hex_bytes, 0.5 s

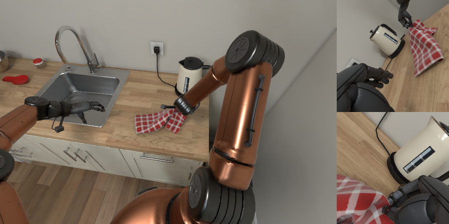R 52 655 515, -14 99 3, 24 0 97, 0, tips 14 39 102, 17 51 105, 4 50 105, -11 46 102. L -347 597 440, 21 97 16, -78 26 -57, 81, tips 13 10 103, 18 -89 104, 3 -89 105, -11 -90 102. Head -36 52. Camera 749, 0 79 61, 100 0 0

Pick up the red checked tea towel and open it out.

96B7F24876DA91B7B8FFF800800800800800800800800800800800800800800800800800800000800800800800800800800800800800800800800800
